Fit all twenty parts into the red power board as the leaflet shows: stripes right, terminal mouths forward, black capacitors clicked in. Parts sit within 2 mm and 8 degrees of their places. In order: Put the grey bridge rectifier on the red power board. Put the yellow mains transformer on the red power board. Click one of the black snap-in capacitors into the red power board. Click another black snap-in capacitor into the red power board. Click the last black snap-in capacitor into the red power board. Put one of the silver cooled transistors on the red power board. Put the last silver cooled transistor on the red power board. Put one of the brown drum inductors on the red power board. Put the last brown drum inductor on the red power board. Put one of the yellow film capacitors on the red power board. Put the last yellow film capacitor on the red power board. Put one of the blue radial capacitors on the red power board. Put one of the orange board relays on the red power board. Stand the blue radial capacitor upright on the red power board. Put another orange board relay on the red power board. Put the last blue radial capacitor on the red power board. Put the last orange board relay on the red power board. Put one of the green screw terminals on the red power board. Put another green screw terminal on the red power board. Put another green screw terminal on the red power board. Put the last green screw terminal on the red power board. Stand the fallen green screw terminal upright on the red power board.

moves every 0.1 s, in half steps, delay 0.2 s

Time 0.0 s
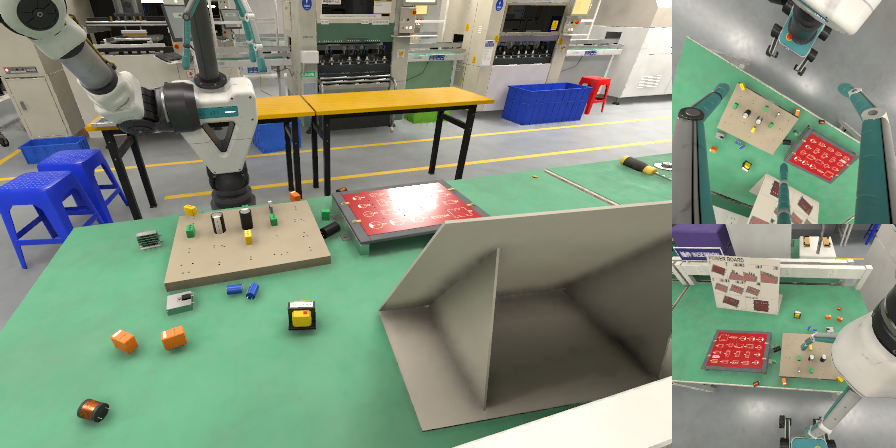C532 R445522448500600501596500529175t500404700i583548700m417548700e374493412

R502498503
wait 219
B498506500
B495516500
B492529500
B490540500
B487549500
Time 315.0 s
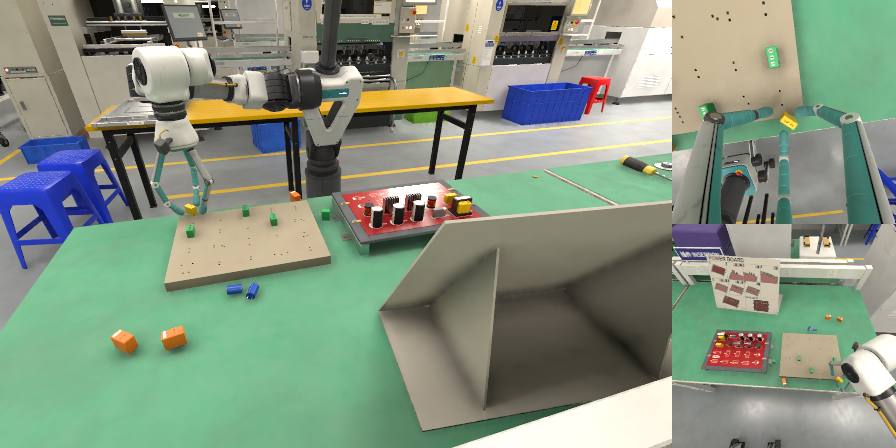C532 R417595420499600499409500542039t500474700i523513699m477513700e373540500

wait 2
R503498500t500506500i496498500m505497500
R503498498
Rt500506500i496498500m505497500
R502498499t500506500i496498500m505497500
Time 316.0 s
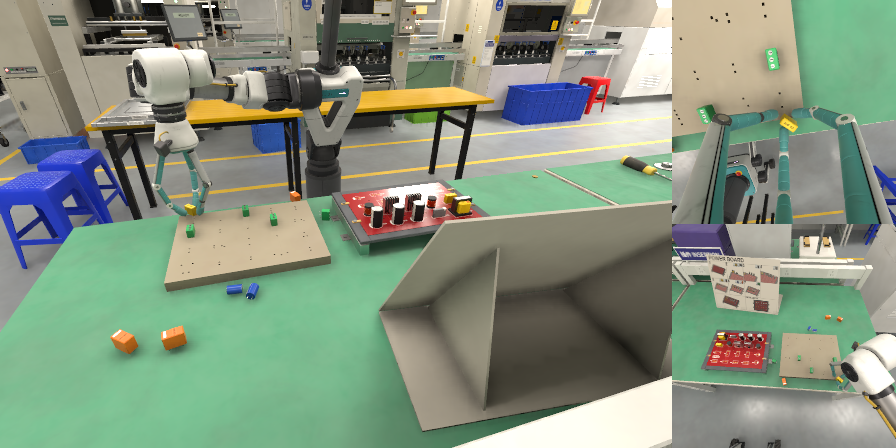C532 R417595419499600499409500542022t500484700i517510699m485508700e373540499

Rt500505500i496498500m501500499
Rt500504500i496498500
Rt500499500i496498500
Rt500501500i499500500
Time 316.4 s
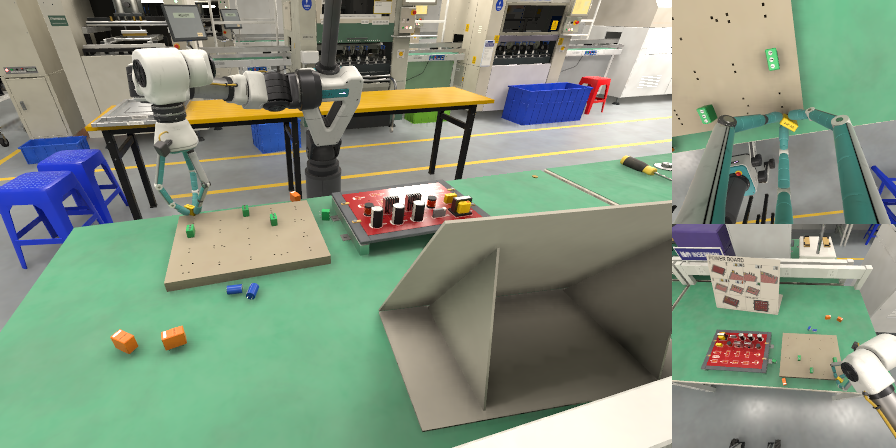C532 R417595419499600499409500542012t500491699i512507699m488507700e373540499

Rt500513495i486492494m516491494
Rt500523491i474486487m527485488
Rt500523489i472485485m529484486
Rt500525489i469485484m532483484
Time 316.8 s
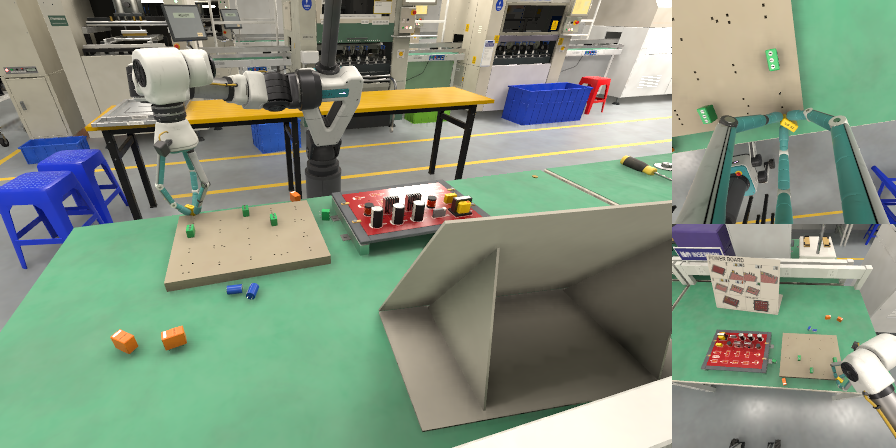C532 R417595419499600499409500542009t500492699i510505699m488507699e373540499

Rt500535481i456478472m545476472
Rt500537479i452477469m549474468
R498494504t500537479i452477468m550475467
Rt500536480
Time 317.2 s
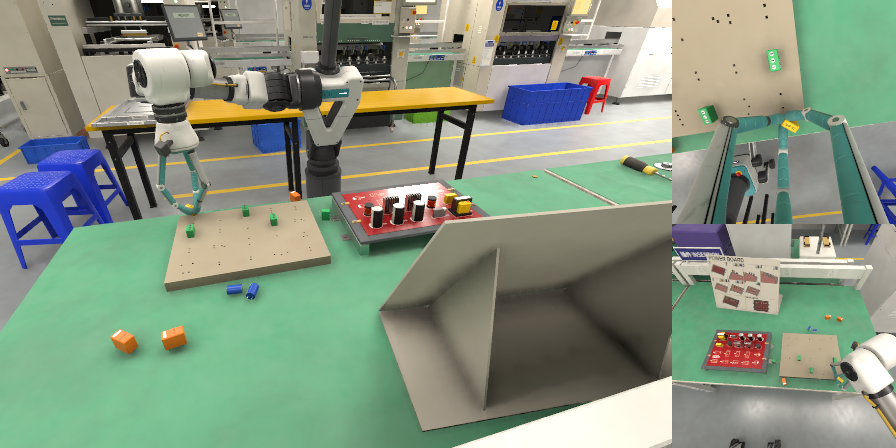C532 R417596419499600499409500542003t500496698i508502698m489504698e373540499

Rm550477468
hold
Rt500535481i451479469
hold
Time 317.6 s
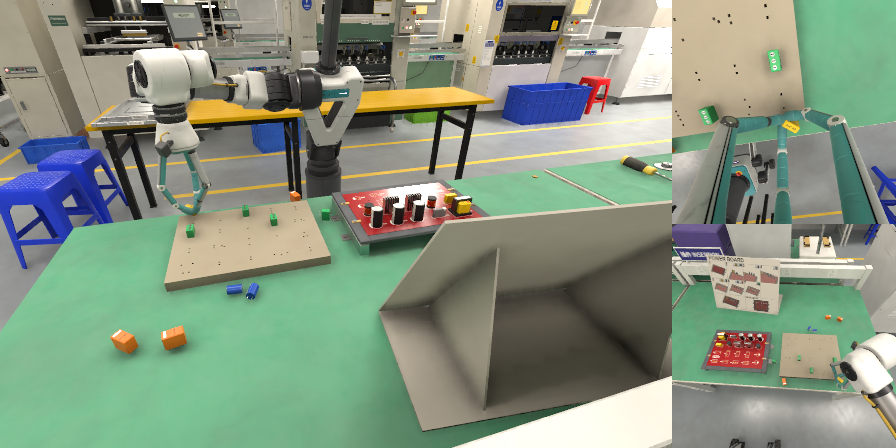C532 R418596419499600499409500541002t500497697i508501698m489503698e373540499

Ri451479468m551479467
hold
hold
R496492505497502500500
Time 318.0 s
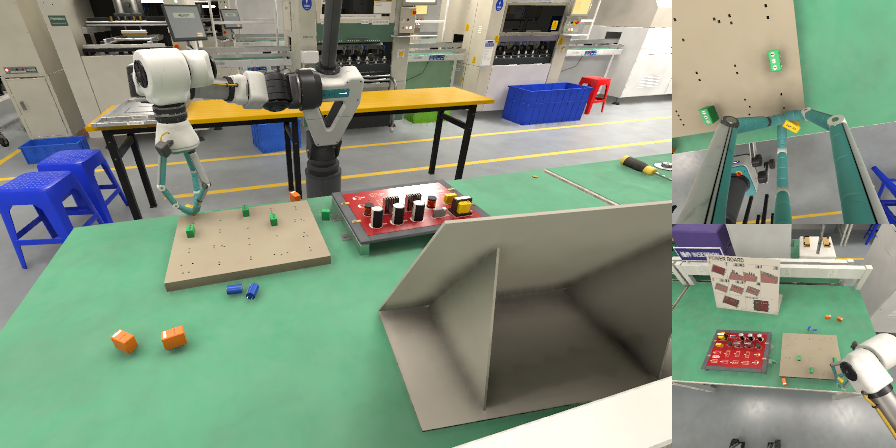C532 R418596419499600499409500541001t500497697i508501698m490502698e373540499

R495490506494502499500t500534482i450480467m552480467
R496488508490500497500
R494486509488500497500
R494484512485500496500t500533483i449480467m552480466
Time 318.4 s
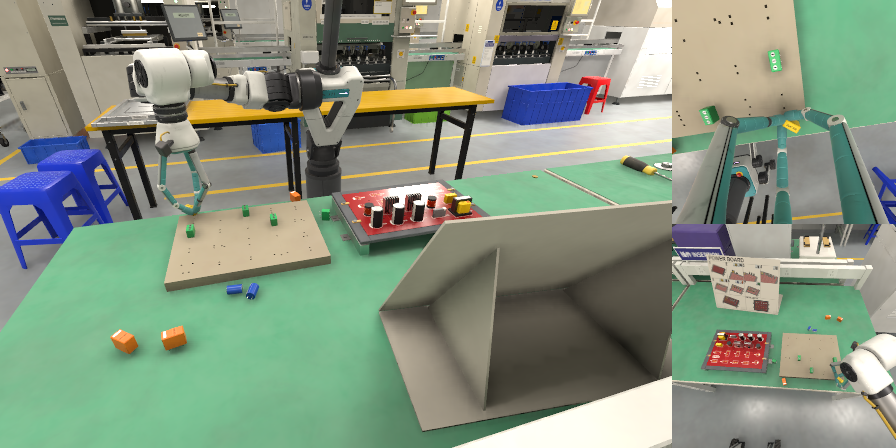C532 R418596419500600498409501542001t500498696i508501698m490502698e372540500

R494482512483502497500
R490482510480502497500t500535480i454481470m546475468
R487488509483502497500m543479472
R488486511485500496500
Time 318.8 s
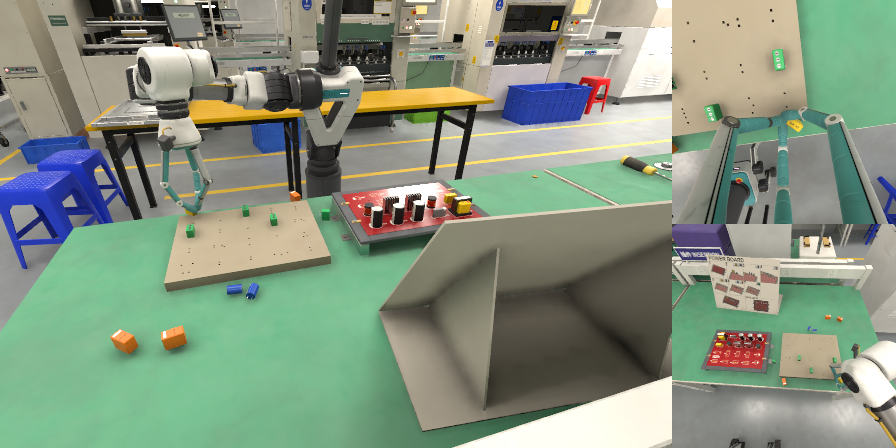C532 R419594419502600491409506541000t500500696i506497696m495499696e369542503

R490484510488500497500t500492503i498506503m500506504
R490484510489502498500
R493494508m502506503
Ri494504501m507503500
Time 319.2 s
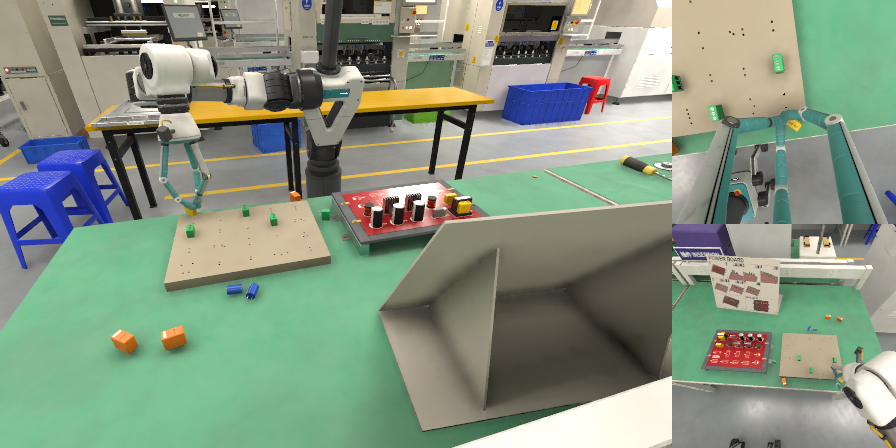C532 R418593420504598482409511540000t500500696i507497697m493497696e366545508

R503498500500500500500t500505499i488498496m512498496
R503498500t500507498
Rt500508497i486497494m513496494
Rt500506497i485496493m515495494
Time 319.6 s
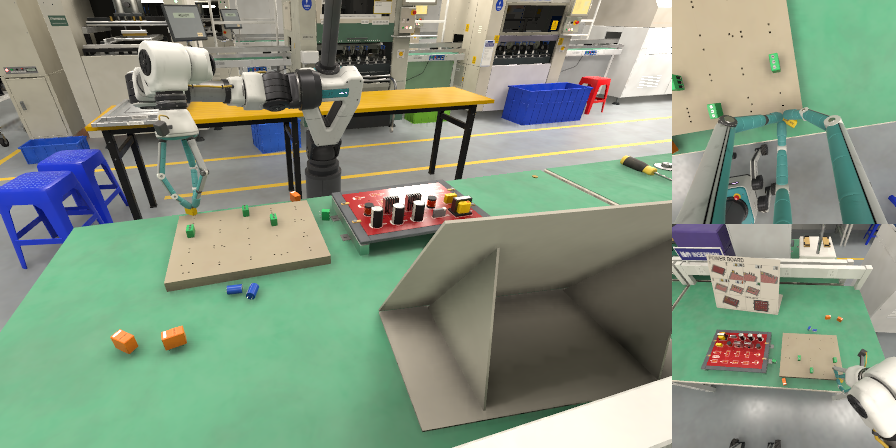C532 R417592420505598479410513541004t500493699i509500700m492501700e365546510

Rt500507497i483495493m516494493
Rt500507497i482494492m517494493
Rt500508497i481494492m519493492
Rt500509497i479493491m520492492
